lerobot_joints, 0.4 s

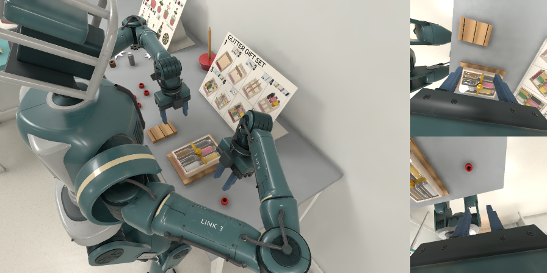R joints 90 58 -89 122 -67 102 -113, 294 -219 194, -42 0 -91, 0 -100 0, 35. L joints 83 37 -84 133 -93 95 5, 301 102 163, 0 0 -100, 100 0 0, 70. Torso joints 400. Base. Camera 55 -528 868, 32 54 -78, 86 -51 0
{"right_j1.pos": 90.2, "right_j2.pos": 57.6, "right_j3.pos": -88.6, "right_j4.pos": 121.9, "right_j5.pos": -66.6, "right_j6.pos": 101.8, "right_j7.pos": -113.3, "right_grip.pos": 32, "left_j1.pos": 83.0, "left_j2.pos": 37.3, "left_j3.pos": -84.1, "left_j4.pos": 132.6, "left_j5.pos": -92.9, "left_j6.pos": 95.0, "left_j7.pos": 5.1, "left_grip.pos": 64, "t1.pos": 399.9, "forward.pos": 0.0, "left.pos": 0.0, "turn_left.pos": 0.0}

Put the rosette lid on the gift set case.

{"done": true}
